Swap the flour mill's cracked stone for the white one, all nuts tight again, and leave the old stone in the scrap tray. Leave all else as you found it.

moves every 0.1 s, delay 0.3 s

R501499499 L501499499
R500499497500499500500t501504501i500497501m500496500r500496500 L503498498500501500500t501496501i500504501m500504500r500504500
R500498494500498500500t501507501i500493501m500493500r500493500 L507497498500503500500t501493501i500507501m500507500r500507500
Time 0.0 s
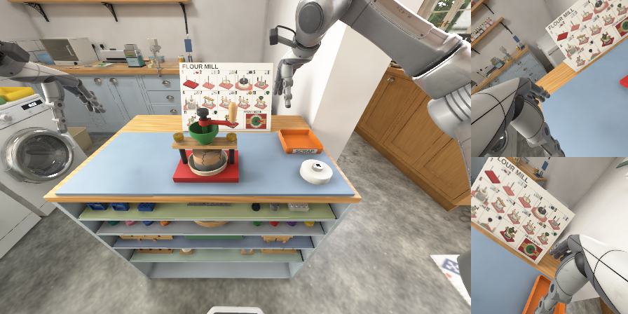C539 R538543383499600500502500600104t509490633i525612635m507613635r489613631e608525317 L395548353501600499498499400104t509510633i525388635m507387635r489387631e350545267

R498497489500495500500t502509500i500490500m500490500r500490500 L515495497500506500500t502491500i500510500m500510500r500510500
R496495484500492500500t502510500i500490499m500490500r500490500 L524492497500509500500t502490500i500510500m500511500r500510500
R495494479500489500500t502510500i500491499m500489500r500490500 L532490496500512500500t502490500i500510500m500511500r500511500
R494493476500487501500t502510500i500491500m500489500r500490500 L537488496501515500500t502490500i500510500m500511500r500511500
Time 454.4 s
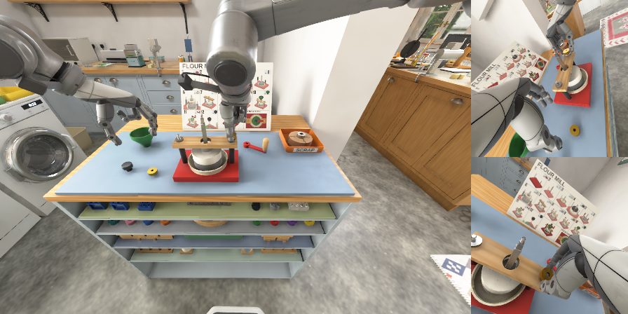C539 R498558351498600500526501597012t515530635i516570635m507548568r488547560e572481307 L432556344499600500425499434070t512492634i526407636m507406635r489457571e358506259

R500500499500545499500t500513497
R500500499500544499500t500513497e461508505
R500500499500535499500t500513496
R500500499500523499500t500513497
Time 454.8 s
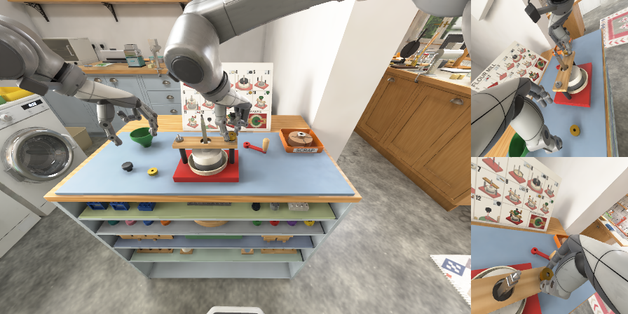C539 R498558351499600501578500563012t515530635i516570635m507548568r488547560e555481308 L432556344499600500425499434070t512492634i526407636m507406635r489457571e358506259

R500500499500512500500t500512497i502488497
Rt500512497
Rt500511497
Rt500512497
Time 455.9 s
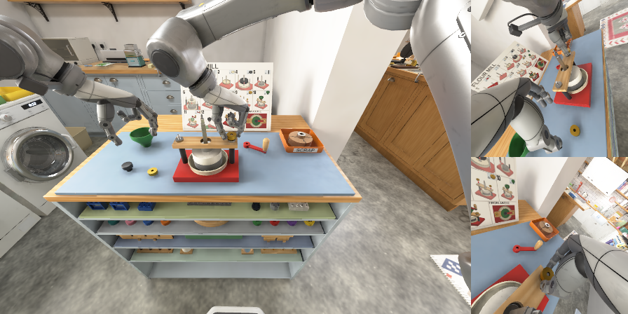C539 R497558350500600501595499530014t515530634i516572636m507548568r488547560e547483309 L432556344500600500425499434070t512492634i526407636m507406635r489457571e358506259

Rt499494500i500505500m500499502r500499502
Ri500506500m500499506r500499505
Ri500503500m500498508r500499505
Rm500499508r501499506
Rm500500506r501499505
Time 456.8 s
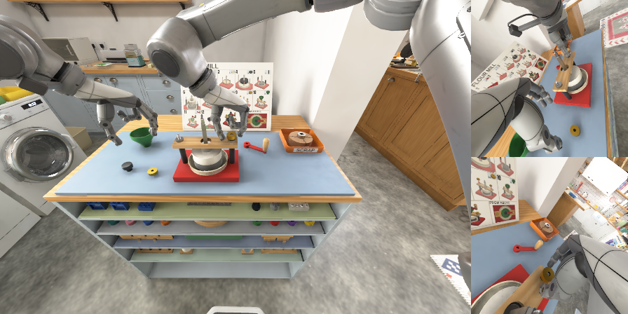C539 R497559350500600501595500530022t514524634i517578636m507547579r489544569e547483309 L432556344500600500425499434070t512492634i526407636m507406635r489457571e358506259

R501499498500465500500
R501499498500458500500e531493495
R501499498500457501500
R501499499500456501500
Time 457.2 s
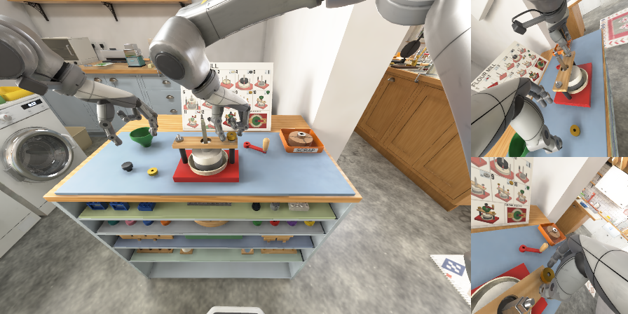C539 R498559351500600501582499558023t514524634i517578636m507547580r489543571e553481308 L432556344500600500425499434070t512492634i526407636m507406635r489457571e359506259

R502499499500456501500
R502499499500456501500e545509501
R501499499500456501500
R501499499500456501500
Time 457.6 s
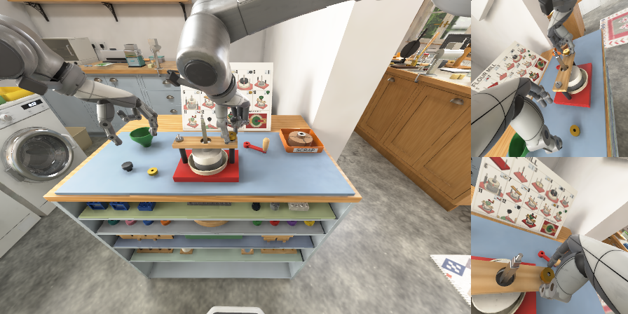C539 R497559351500600500532500595023t514524634i517578636m507547580r489543571e570481307 L432556344500600500425500434070t512492634i526407636m507406635r489457571e358506259

R501499499500457501500
R502499499500457501500
R502499499500457501500
R502499500500465502500e527533509
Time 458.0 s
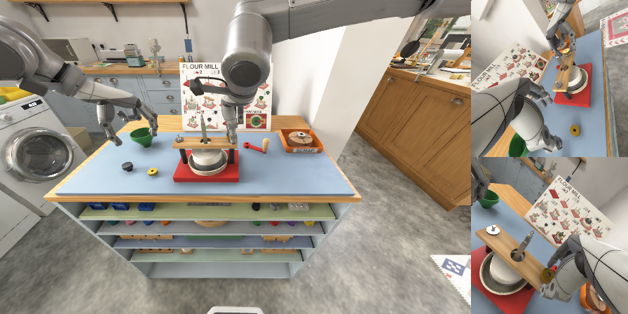C539 R497559351500600500471500596023t514524634i517578636m507547580r489543571e588489308 L432557344500600500425500434070t512492634i526407636m507406635r489457571e358506259

R501500500499477502500
R500500499499489501500
R501499499499496501500
R501499499
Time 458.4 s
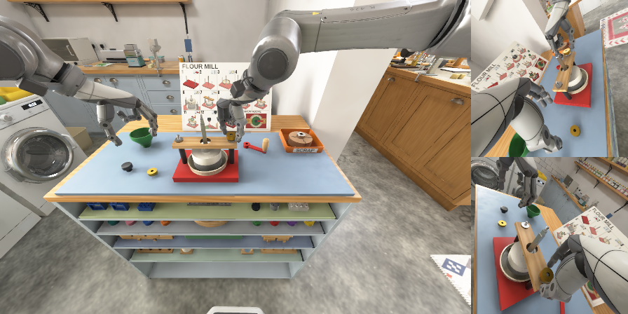C539 R497559351500600500429500570023t514524634i517578636m507547580r489543571e599501311 L432557344500600500425499434070t512492634i526407636m507406635r489457571e358506258

hold
Rt500502500i499498500
Rt501505500i500494500
Rt501505500i500494500
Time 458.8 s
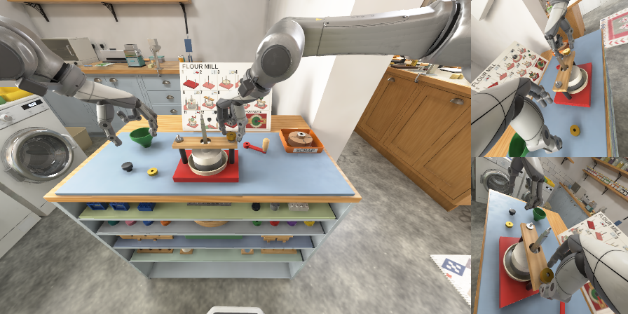C539 R497559351499600500426500568023t514524634i517578636m507547580r489543571e600502312 L432557344500600500425499434070t512492634i526407636m507406635r489457571e358506259

Rt501505500i500493500
Rt501504500i500493500
Rt500499500i500493500
Rt500502499i500496499
Rt501507498i501492497m500500499r500500499
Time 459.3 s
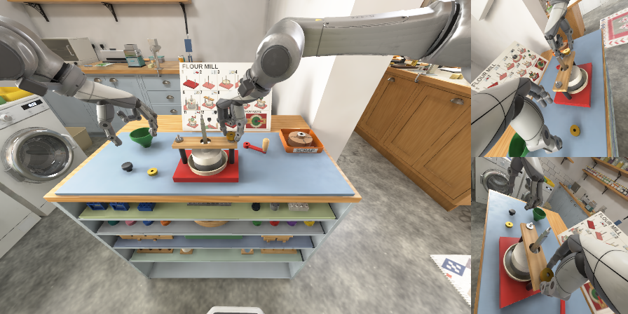C539 R497559351499600499426500568014t515529634i516571636m507547580r489543571e600502312 L432557344500600500425499434070t512492634i526407636m507406635r489457571e358506259

Rt501512497i502489496m500500496r500500497
Rt501513497i502488496
Rt501512498m500500497r500500497
Rt501511498m500500497r500500497
Rt501511497m500500497r500500497
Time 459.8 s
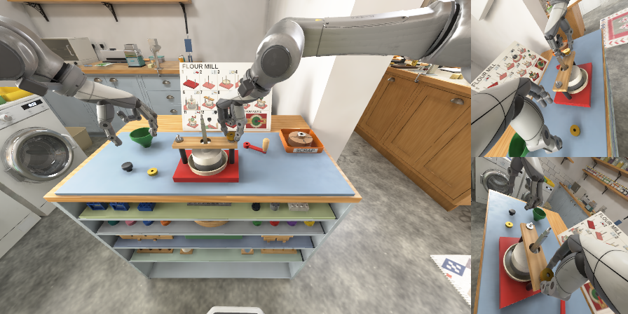C539 R497559351499600499426500568012t515530634i517569636m507547577r489544569e600502312 L432557344500600500425499434070t512492634i526407636m507406635r489457571e358506259

Rt501511497m500500497r500500497
Rt501511497m500500497r500501497
Rt501511497m500500497r500501497
R501499499500505500500t501511497m500500497r500501497
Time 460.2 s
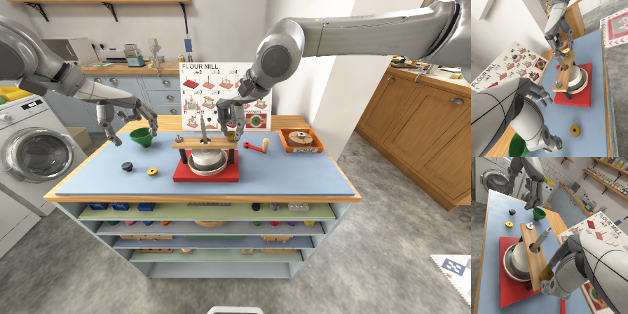C539 R497559351499600499426500568012t515530634i517569635m507547574r489544566e600502312 L432557344500600500425499434070t512492634i526407636m507406635r489457571e358506259

R501499499500511500500t501511498m500500497r500501498
R501499498500523500500t501511498m500501498
R501499498500535500500t501511497m500501498r500502499
R501499498501542499500t501511497e462463490
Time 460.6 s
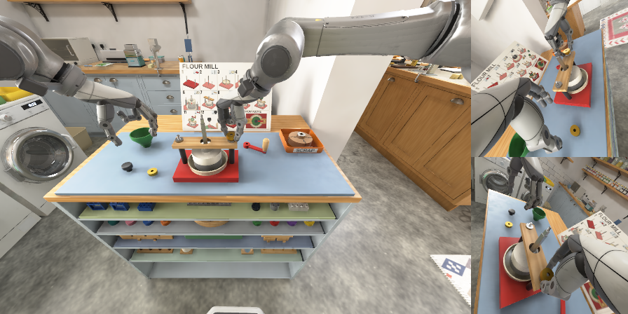C539 R497559351499600499430500571012t515530634i517569635m507547570r489545562e599500311 L432557344500600500425499434070t512492634i526407636m507406635r489457571e358506258

R501499499501544499500t501511497
R501499499501545499500t501510498
R501499499500545499500t501510498e449478497
R500499498500545499500t501510498
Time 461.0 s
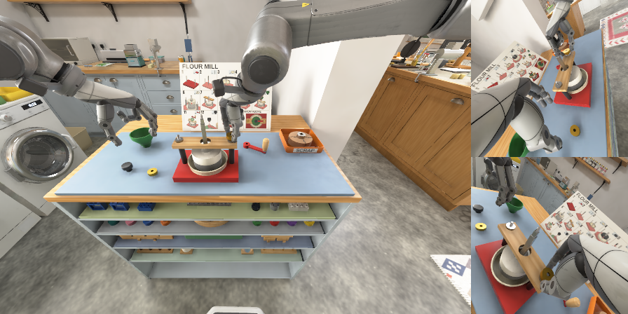C539 R497559351499600499471500596012t515531634i517570635m507548568r489547560e586487307 L432557344500600500425499434070t512492634i526407636m507406635r489457571e358506259

R500499498501544499500t501511497
R500499498501544499500t501511497
R500499498500544499500t501511497
R500499499500544499500t501510498e457505504
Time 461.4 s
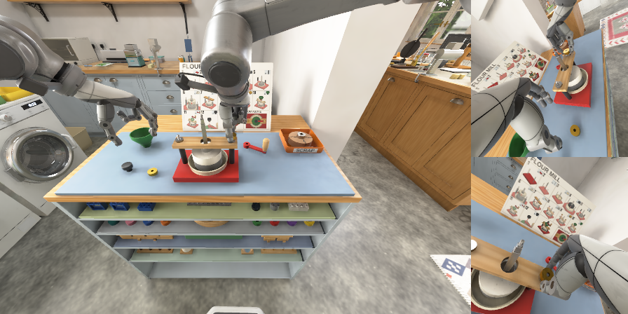C539 R497559351498600500534501594012t515530634i517570635m507548567r489547560e567480306 L432557344499600500425499434070t512492634i526407636m507406635r489457571e358506259

R500499499500544499500t501510498
R500499498500535499500t501511498
R500499499499523500500t501511497
R500499499499512500500t500510497
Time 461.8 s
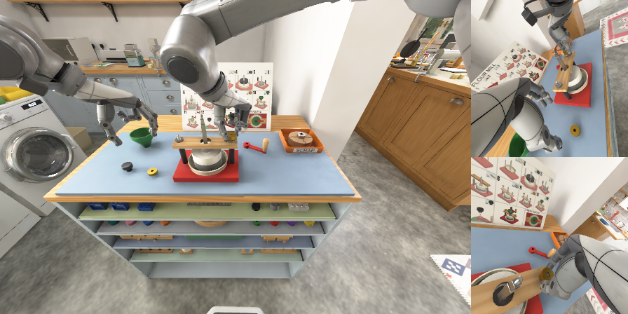C539 R498559351499600501582500557012t515530634i516570635m507548567r489547560e551481308 L432557344499600500425499434070t512492634i526407636m507406635r489457571e358506259

Rt500510497
Rt500510497
Rt500510498
Rt500508498i501489497
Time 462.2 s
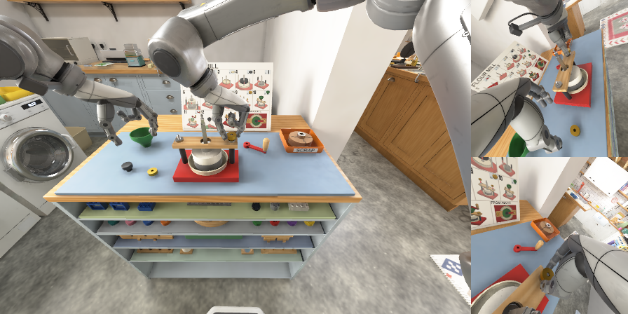C539 R498559350500600501595500530012t515531634i516570635m507548567r489547560e547483309 L432556344499600500425499434070t512492634i526407636m507406635r489457571e358506259

Rt500504499i501495499
Rt500500499i500501500
Rt500499500
hold
Rt500499500i500500499
Rt499497500i500501500
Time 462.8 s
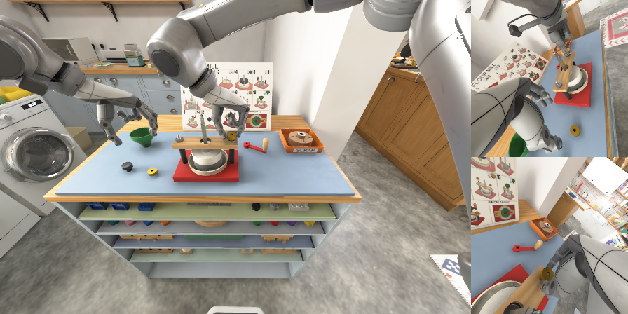C539 R497559350500600501595500530014t515530634i516573636m507548567r489547560e547483309 L432556344500600500425499434070t512492634i526407636m507406635r489457571e358506259

Rt499494500i500505500m500499503r500499502
Rt499495500i500506500m500499506r500498506
Ri500504500m500500507r500497507
Ri500501500m499500507r500498507
R501499499501495500500i500499500m499500506r500499505
R501499499500489500500m500500502
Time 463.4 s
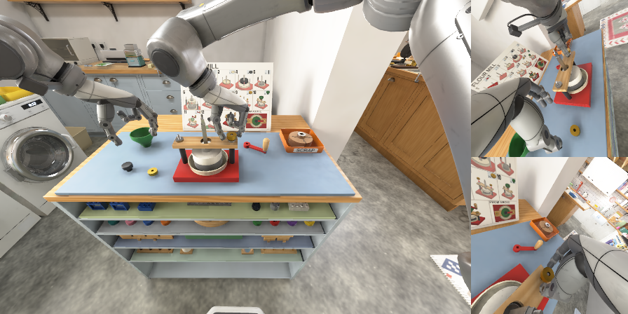C539 R497559350500600501595500530022t514524634i516578635m507547572r489545564e547484309 L432556344500600500425499434070t512492634i526407636m507406635r489457571e359506259

R502499498500477500500m500500502
R501500498500465500500m500500502r500500501e523491494
R502499499500458501500
R501498498500456501500
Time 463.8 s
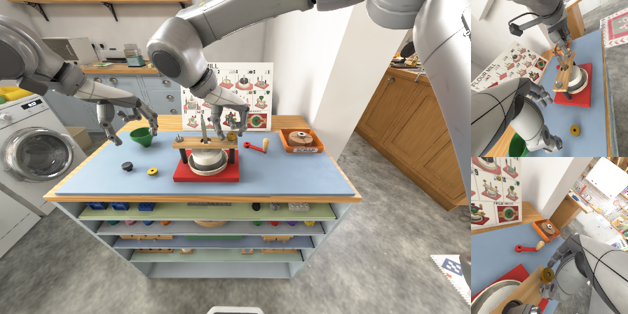C539 R497559350500600500592500540023t514524634i516578636m507547578r489544571e550482308 L432556344500600500425499434070t512492634i526407636m507406635r489457571e359506259

R501499499500456501500m500500501
R501500499501456500500e542505500
R501499499501457500500
R501499498500456501500
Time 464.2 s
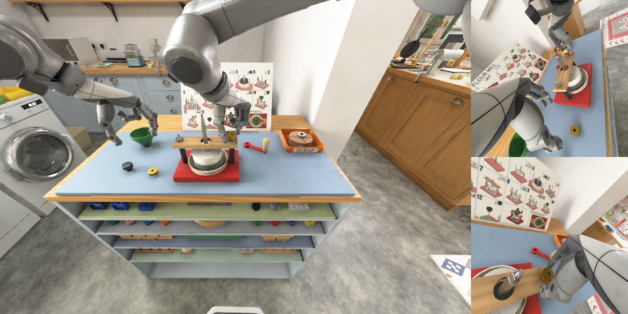C539 R497559351500600500553500585023t514524634i516578636m507547579r489544571e565480307 L432556344500600500425500434070t512492634i526407636m507406635r489457571e358506259

R502499499499456501500e549522504
R503500500499456501500
R502499500500456501500
R501499499500457502500
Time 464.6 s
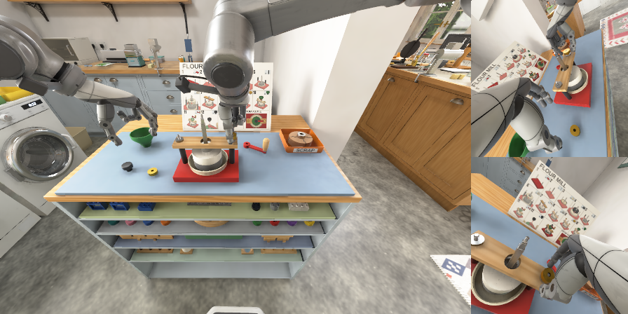C539 R497559351500600500494500600022t514524634i516578636m507547580r489544571e583486307 L432556344500600500425500434070t512492634i526407636m507406635r489457571e358506259

R501499500500466502500
R501500500499477502500e516524508
R500500499499488501500
hold
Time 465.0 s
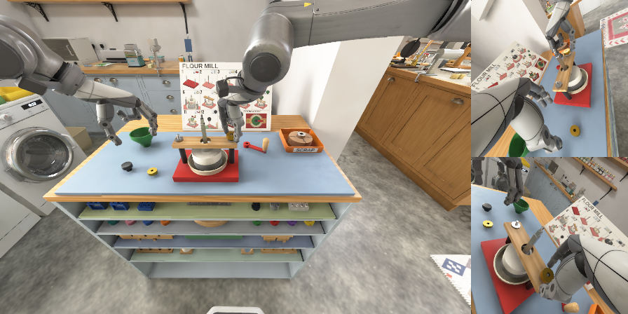C539 R497558351500600500438500578022t514524634i516578636m507547580r489544571e597499311 L432556344500600500425500434070t512492634i526407636m507406635r489457571e358506259

hold
R502499499
Ri500498500
Rt501503501i500495500
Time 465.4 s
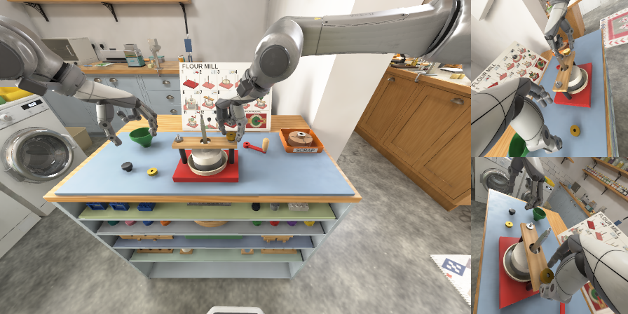C539 R496559351499600500426500568022t514524634i516578636m507547580r489544571e599501311 L432556344500600500425499434070t512492634i526407636m507406635r489457571e358506259

Rt501504501i500495500
Rt501504500i500494500
Rt501505500i500494500
Rt501505500i500494500
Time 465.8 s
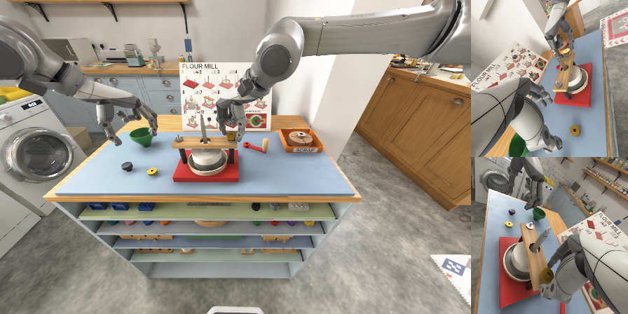C539 R497559351499600499427500568020t514525634i516575636m507547580r489544571e599502311 L432556344500600500425499434070t512492634i526407636m507406635r489457571e358506259

Rt500502499i500497499
Rt501506498i501494498m500500499r500500499
Rt501510497i502489497m500500496r500500497
Rt501512497i502488497
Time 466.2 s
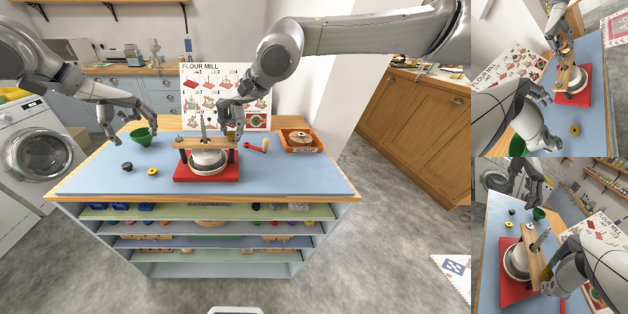C539 R497559351499600499427500568015t515528634i516571636m507547580r489544571e599501311 L432556344500600500425499434070t512492634i526407636m507406635r489457571e358506259

Rt501512498m500500497r500500497
Rt501512498m500500497r500500497
Rt501512498m500500497r500500497
Rt501512497m500500497r500500497
Rt501511497m500500497r500501497
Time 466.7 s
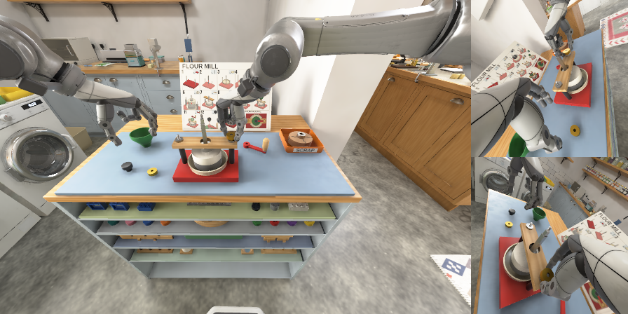C539 R497559351499600499427500568013t515529634i517570636m507547576r489544567e599502311 L432556344500600500425499434070t512492634i526407636m507406635r489457571e358506259

Rt501511497m500500497r500501497
R501499499500504500500t501511497m500500497r500501497
R501499499500511500500
R501499498500523500500t501512497m500501498r500501498
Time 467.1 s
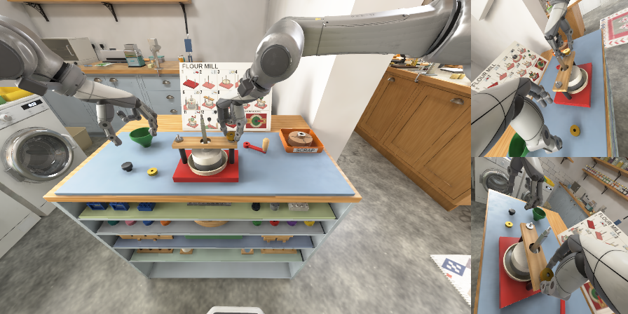C539 R497559351499600499427500568013t515529634i517570636m507547571r489544563e599502311 L432556344500600500425499434070t512492634i526407636m507406635r489457571e358506259

R501499498500535500500
R501499498501542500500t501511498m500501498r500502499
R501499499501544499500e456467492
R501500499500545499500
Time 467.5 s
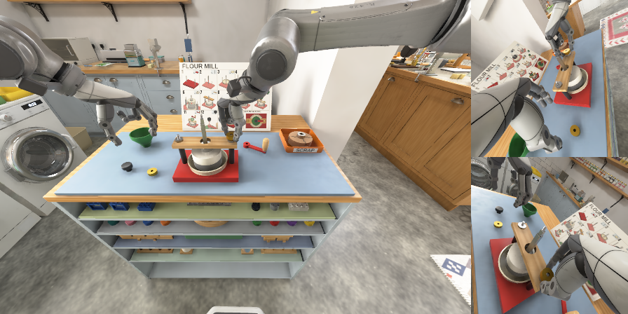C539 R497559351499600499450500587014t515529634i517570636m507548569r489546560e594494309 L432556344500600500425499434070t512492634i526407636m507406635r489457571e358506258

R500500499500545499500
R500500498501544499500
R501500498501544499500e449489499
R501500499500544499500
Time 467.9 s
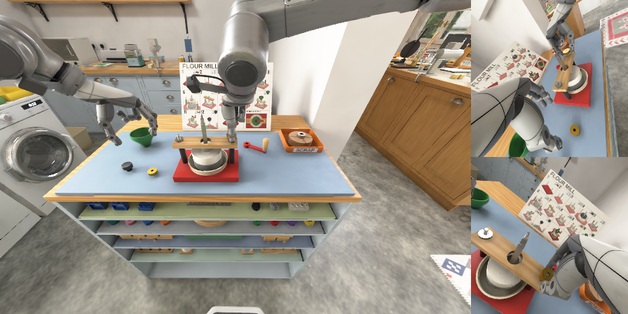C539 R497559351498600500511501599014t515529634i517570636m507548567r489547560e577483307 L432556344500600500425499434070t512492634i526407636m507406635r489457571e358506259

R500500499500545499500
R500500499500545499500
R500500499500543499500e461509506
R500500499499535499500
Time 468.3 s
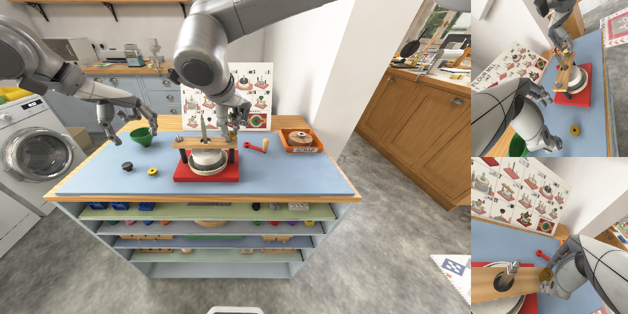C539 R498559351499600501567500574014t515529634i517570636m507548567r489547560e559480307 L432556344499600500425499434070t512492634i526407636m507406635r489457571e358506259

R500500498499523500500
R500500498500512500500
hold
hold
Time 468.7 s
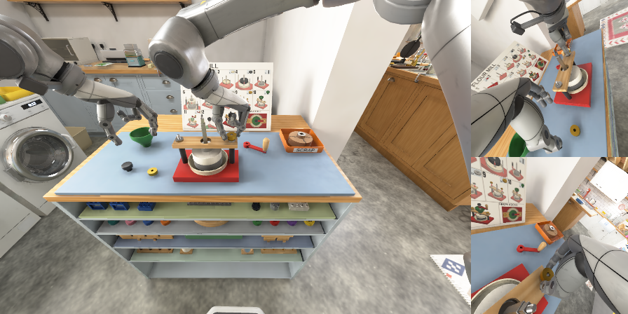C539 R498559350500600501594500534014t515530634i517571636m507548567r489547560e548483308 L432556344500600500425499434070t512492634i526407636m507406635r489457571e359506259

hold
Rt501509498i501489497
Rt500504499i500496499
Rt500499500i500501500
hold
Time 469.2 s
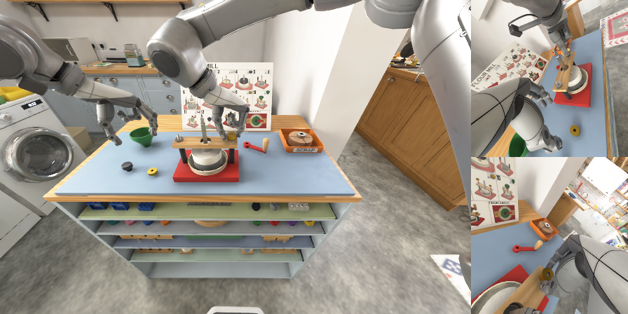C539 R498559350500600501595499530014t515530634i517571636m507548567r489547560e547483309 L432556344500600500425499434070t512492634i526407636m507406635r489457571e358506259

Rt500499500
Rt500499500i501500500
Rt499497500i500501500
Rt499494500i500505500m500499503r500499502
Rt499496500i499505499m500499506r500497506
Rm500499506r500497507
Ri499500500m500500507r500498507
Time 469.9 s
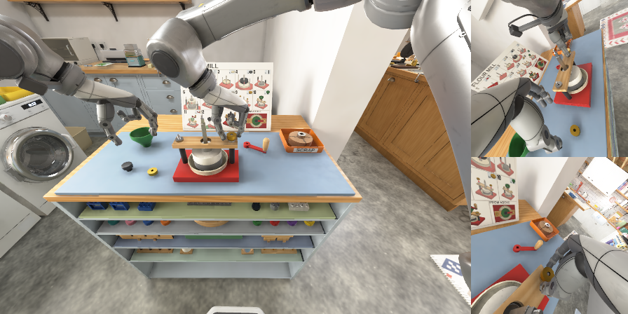C539 R497559350500600501595499530019t514526634i517575636m507548568r489547560e547483309 L432556344500600500425499434070t512492634i526407636m507406635r489457571e358506259

R501499499500495500500i500499500m500500506r500499505
R501499499500489500500m500500505
R502499499500477500500r500500502
R502499498500465500500m500500502
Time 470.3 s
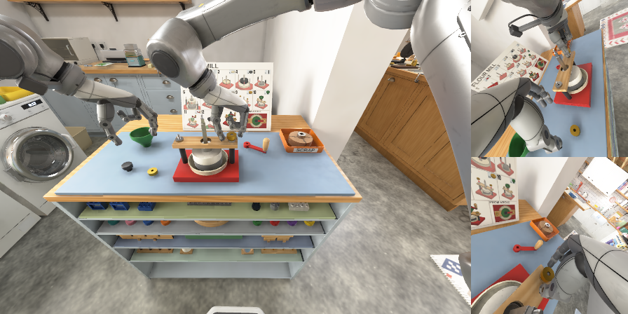C539 R497559350500600501595499532023t514524634i516578636m507547577r489543569e547483309 L432556344500600500425499434070t512492634i526407636m507406635r489457571e359506259

R501499498500458501500e531492495
R501498498500456501500
R501498499500456500500
R501499499500457500500
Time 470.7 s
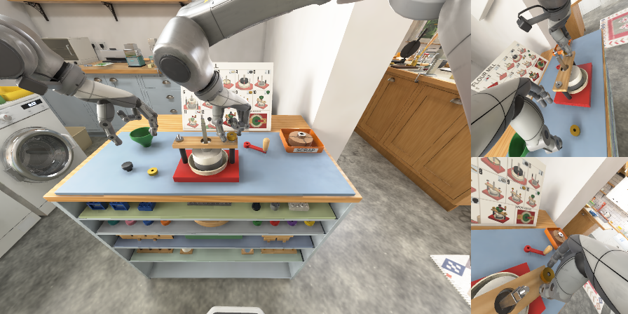C539 R498559351500600501572500570022t514524634i517578635m507547580r489543571e556480307 L432556344500600500425499434070t512492634i526407636m507406635r489457571e359506259

R501499499500456501500e546510501
R501499499500456501500
R501499499500456501500
R501499499500456501500
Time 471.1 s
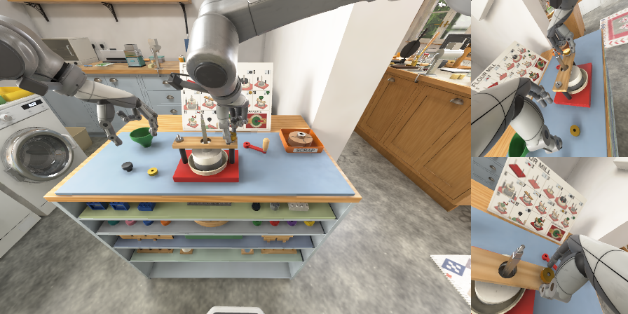C539 R497559351500600500517500599022t514524634i517578635m507547580r489543571e573481306 L432556344500600500425499434070t512492634i526407636m507406635r489457571e358506259

R502499500500457502500
R502499500499457502500e538537510
R502499500499465501500
R502499500500477501500
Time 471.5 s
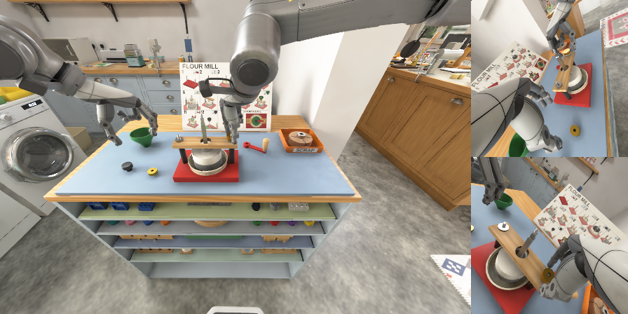C539 R496559351500600500456500590022t514524634i517578635m507547580r489543571e591492309 L432556344500600500425500434070t512492634i526407636m507406635r489457571e358506259

R501499499500489501500
R500499499499496501500
R501500499499499501500
hold
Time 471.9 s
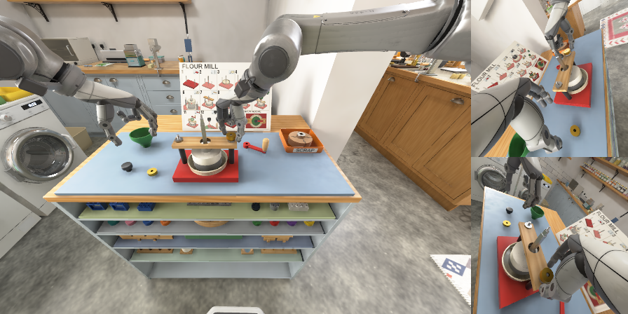C539 R497559351500600500427500568022t514524634i517578635m507547580r489543571e599501311 L432557344500600500425499434070t512492634i526407636m507406635r489457571e358506258

Rt500502500
Rt501505500i500496500
Rt501505500
Rt501505500i500496500
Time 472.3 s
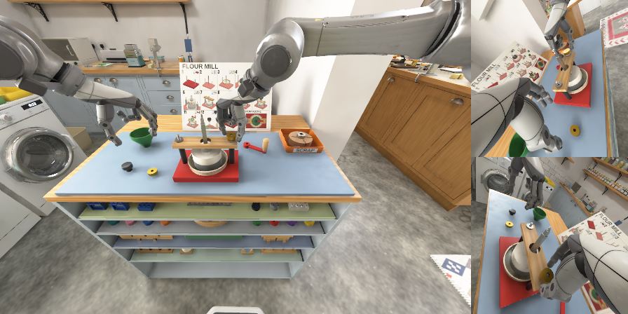C539 R497559351499600499426500567022t514524634i517578635m507547580r489543571e600502312 L432557344500600500425499434070t512492634i526407636m507406635r489457571e358506259

Rt501504500i500496500
Rt500499500i500496500
Rt500499500i500496500
Ri500495500
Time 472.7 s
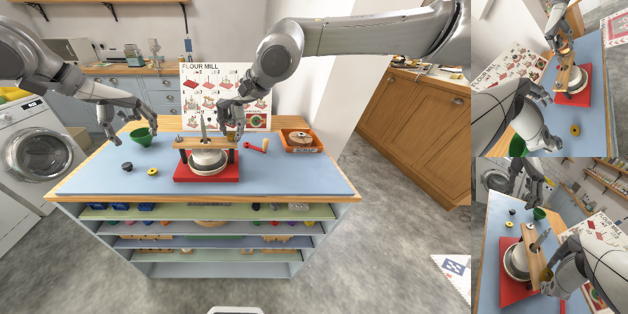C539 R497559351499600499426500568015t515529635i517573635m507547580r489543571e600502312 L432557344500600500425499434070t512492634i526407636m507406635r489457571e358506259

Rt501503499i500498499
Rt501509498i501494498m500500498r500500499
Rt501514497i501489497m500500496r500500497
Rt501515496i502487496
Rt501514496i502487496m500500497r500500497
Rt501514497i502486496m500500497r500500497
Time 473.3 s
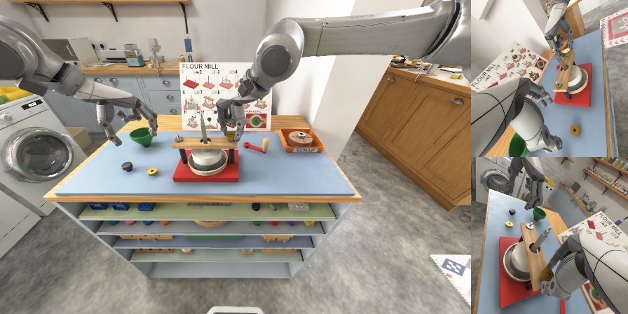C539 R497559351499600499426500568012t515530634i517569635m507547578r489543570e600502312 L432557344500600500425499434070t512492634i526407636m507406635r489457571e358506259

Rt501514496m500500497r500500497
Rt501514496m500500497r500500497
Rt501514496m500500497r500501497
Rt501514496m500500497r500501497
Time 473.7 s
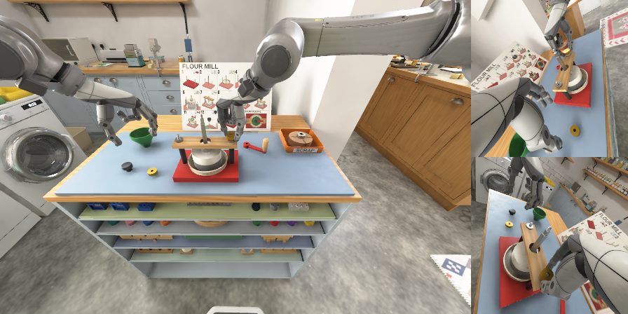C539 R497559351499600499426500568012t515530634i517569635m507547574r489543566e600502311 L432557344500600500425499434070t512492634i526407636m507406635r489457571e358506259

R501499499500502500500t501514496m500500497r500501497
R501499499500505500500t501514496m500500497r500501498
R501499498500510500500t501514496m500501498
R501499498501515500500t501514496m500501498r500502499
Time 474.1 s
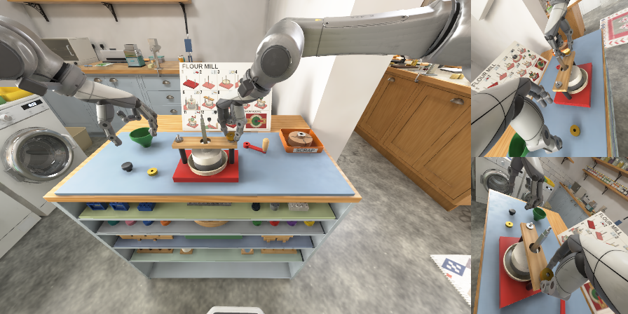C539 R497559351499600499427500568012t515530634i517569635m507547570r489545562e599502311 L432557344500600500425499434070t512492634i526407636m507406635r489457571e358506259

R500499499501518500500t501514496i502487496
R500499499500519500500t500514497i502486496
R500499499500519500500t500514497e483482495
R500499499500519500500t500514496i502487496
